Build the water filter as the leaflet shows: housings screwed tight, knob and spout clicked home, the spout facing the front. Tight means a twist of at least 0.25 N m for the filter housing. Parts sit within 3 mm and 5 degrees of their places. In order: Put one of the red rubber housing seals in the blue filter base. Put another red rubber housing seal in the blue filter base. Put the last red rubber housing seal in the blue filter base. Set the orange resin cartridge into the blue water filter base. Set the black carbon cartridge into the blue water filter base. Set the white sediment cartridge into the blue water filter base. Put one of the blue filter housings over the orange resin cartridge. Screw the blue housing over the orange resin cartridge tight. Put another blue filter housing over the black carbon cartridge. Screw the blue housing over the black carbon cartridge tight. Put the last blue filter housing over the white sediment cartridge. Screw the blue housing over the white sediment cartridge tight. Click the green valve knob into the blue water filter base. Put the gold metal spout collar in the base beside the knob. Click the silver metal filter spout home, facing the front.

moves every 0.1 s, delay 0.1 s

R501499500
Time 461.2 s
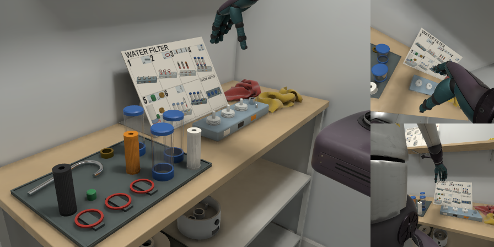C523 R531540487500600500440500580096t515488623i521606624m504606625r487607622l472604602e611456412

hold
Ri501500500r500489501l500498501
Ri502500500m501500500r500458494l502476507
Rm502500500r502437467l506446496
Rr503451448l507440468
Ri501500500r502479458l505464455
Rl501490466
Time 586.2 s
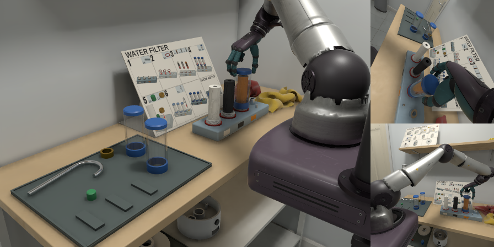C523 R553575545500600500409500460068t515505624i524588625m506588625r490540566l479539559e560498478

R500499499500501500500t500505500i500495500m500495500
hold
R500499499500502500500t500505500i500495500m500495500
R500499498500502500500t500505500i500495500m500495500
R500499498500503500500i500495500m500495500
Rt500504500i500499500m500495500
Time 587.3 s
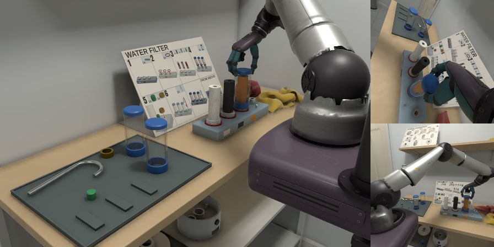C523 R553575545500600500404500473050t515515624i524580626m506579625r490540564l479539557e560496477

R500498498500568500500r500500497l501501498e478458460
R500498498500571500500l501501498
R500498498501572500500t504537490i498481497r500500497l500501498
R500498498501573500500e464471454
R500498498501573500500m500483495r499501497l500500498
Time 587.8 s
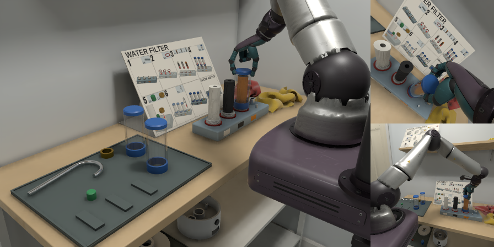C523 R553575545500600499419501559049t515514625i524578625m505577625r491540560l479541554e552482463

R500498498501569500500
R500499498501566499500t504538489l500501498e441505466
R500499499501562499500
R499499499501559499500r500501499e414544477
R499499500501554499500
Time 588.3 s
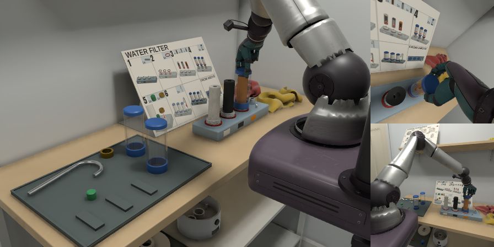C523 R553576545499600498496502600048t514515624i525578626m505578625r490541557l478541552e533479448

R499498500501539499500
R499498500501523499500t505537490r500501499
hold
hold
hold
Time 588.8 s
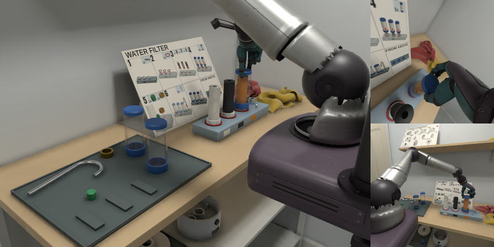C523 R553575545499600500538501593049t514515624i525578626m505578625r490542556l478542551e511494443

hold
Rt504528494i498486498m500486497
R499498500500496499500t501510499i499495499m500495499
R500499500500482500500t500499500i500501500m500501500
R500500499500465500500t500497500i500503500m500503500e556453509
R500500499500452500500t500496500i500505500m500505500
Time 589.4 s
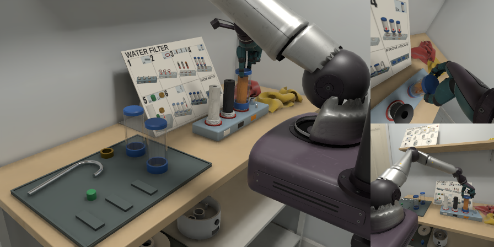C523 R553575545500600499534501594052t513513624i524580626m505579626r490542556l478542551e512493443

R501499499501444500500t501489500i500511500m501511500r500500503l500499501e584453518
R500496500502440500500t501493500i500506500r500499504l500498505
R500495501502435501500t501497500m501503500r500500505l500499504
R500496501502431501500i499499500r500500504l500499502e555502535
R501497500501428502500t501501500r500500503l500500502e545516541
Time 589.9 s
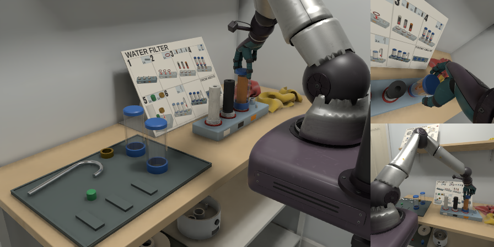C523 R553576545501600498465502594070t514504625i524589626m506590626r490542560l478540555e541476451

R501498499501427502500t500501500
R502499498500426502500t500501500r500500502
R502500498500426501500l501500502
R503501498499426501500r500500502e523548546
R503501498499430500500r500499501
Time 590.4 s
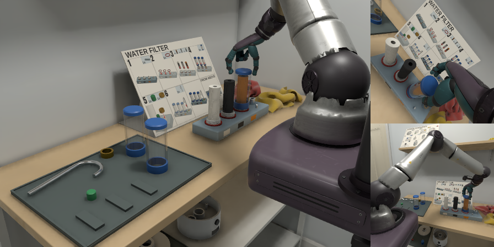C523 R552575546501600501403500524068t515505625i523588626m506588626r490542564l478540557e556485467

R503501497498448500500r500499501l500500501
hold
R502500496498487500500r500499501l500499501
hold
hold
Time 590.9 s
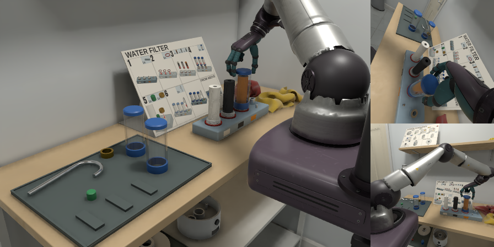C523 R553575546500600500408500461068t515505625i523588626m506588626r490541566l478539559e560498477

hold
R500500499500501500500t500504500i500496500m500495500
hold
R500499499500502500500t500504500m500495500
R500499499500502500500t500504500i500496500m500494500
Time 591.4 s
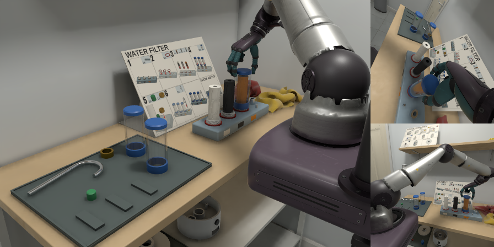C523 R553575545500600500408500460062t515508625i523585626m506585626r490540566l478539560e560498478

R500499499500503500500t500504500i500496500
Rt500504500i500496500m500494500
R500499498501502500500t500504500i500495500m500499500
R501499498501505500500t500505500i500498500m500497499
R501499498500523500500t501519497i499492499m500490497r500500498l501501498
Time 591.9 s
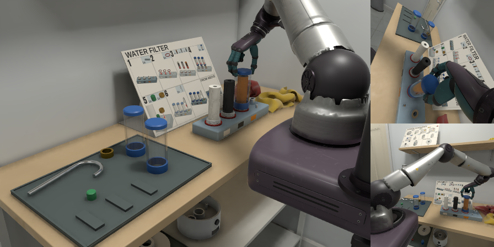C523 R553575545500600500407500463053t515512625i524580626m506580626r490540566l478539560e560498477

R500499499500544500500t503532493i499485497m499484495r500500497e491470477
R500499498500561500500t504535491i499483497m499482495r500500497l501500497
R500498498500569500500t504536490i498481496m499480494r500500497l500500497
R500498498500571500500r500500497e474460456
R500498498500572500500r500500497l500500498
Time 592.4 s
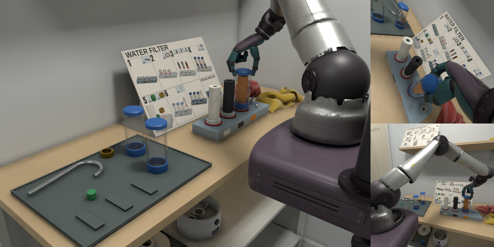C523 R553576545500600499401500515049t515514624i524578625m506577625r490540563l479539556e557487469

R500498498501572500500r500500497l501501498
R500498498501572500500e458479456
R500498498501569500500t504537490m500482495r500501497l500501498
R499498498501564499500
R499499498501560499500
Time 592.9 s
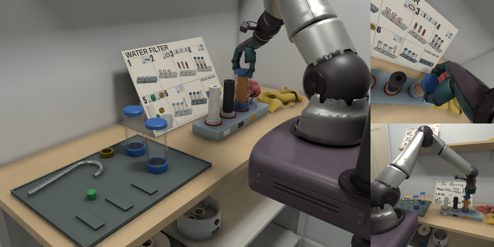C523 R553576545499600499456501590048t515514624i523578625m505577625r490540559l479541553e544477453

R499499499501557499500i499482497r499501499l500501499e415541477
R499498499501555499500
R498497499501541499500
Rt503537490r500501499l500500499
hold
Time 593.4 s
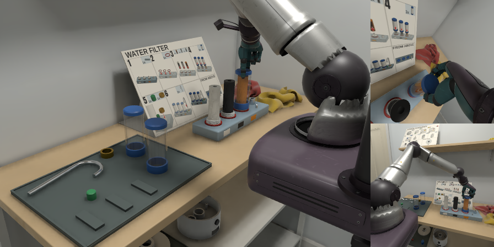C523 R553576545499600499529501596048t515514624i524578625m506577625r490541557l478542552e516490444

R499498500
R499498500500501499500
hold
hold
hold
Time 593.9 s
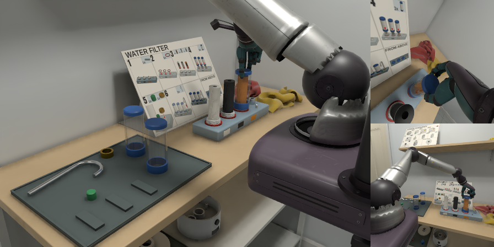C523 R553576545500600500538500593049t513515624i524578625m505578625r490542556l478542551e511494443

R499498500500499500500t504530493i498485498m500484496r500501500
R499498500500496500500t502512499i499494500m500494499
R500499500500482500500t500499500i500501500m500501500r500499500
R500499499499466501500t500497500i501503500m500503500r500499500e558452510
R500499499499452501500t500496500i501505500m500505500
R500498499500444500500t501490500i500511500m501510500r500499502l500499501
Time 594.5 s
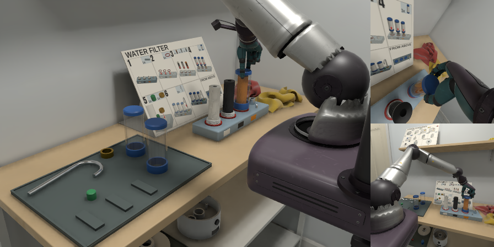C523 R553576545500600499525501597053t513512624i524581626m505580626r490542556l478542551e518488444

R500496500502440500500t501493500i500507500m501510499r500499506l501498505e580469523
R499495501502435501500t501497500i500502500m501504500r500499505l500499504e567487528
R499496501502431501500t501501500m500499500l500500504e554504535
R500497500501428502500m500498500r500500502l500499504e546516540
R501499499501426502500r500500502l501499504
